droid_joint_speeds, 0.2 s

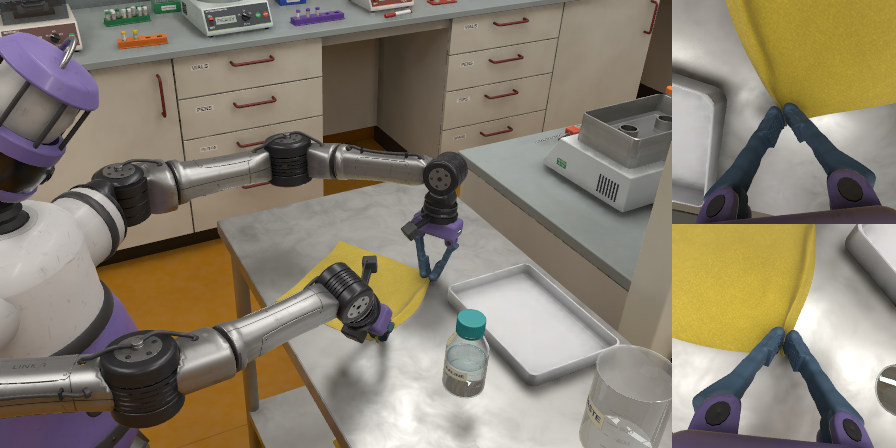R joints 92 -20 -98 43 -69 51 -21, 543 265 17, 11 58 -80, 98 -19 0, 1. L joints 87 51 -80 56 92 -97 -96, 584 468 15, -3 -14 -99, -98 20 0, 1. Torso joints 158. Camera 801 -643 842, -29 79 -54, 94 35 0

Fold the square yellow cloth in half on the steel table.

[-0.32, 0.02, 0.65, 0.00, -0.82, 0.27, 0.09, 1.00, -0.04, 0.00, 0.05, 0.01, -0.03, 0.00, 0.00, 1.00, 0.008]
